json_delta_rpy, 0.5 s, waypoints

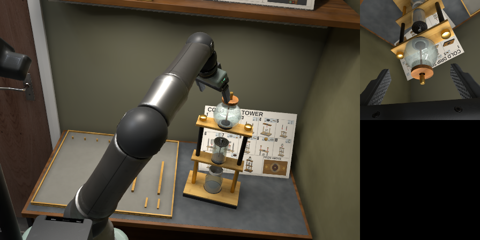R 414 -330 1329, 39 -32 -86, 62 78 -1, 88. Base. Camera -553 -210 1910, 81 -2 -59, 4 -100 8

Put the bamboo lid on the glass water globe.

{"arm": {"position": {"x": -4.8, "y": 2.6, "z": 1.9}, "rotation": {"roll": 0.2, "pitch": -0.1, "yaw": 0.6}, "grip": 0.87}, "base": {"forward": 0.0, "left": 0.5, "turn_left": 0.0}}
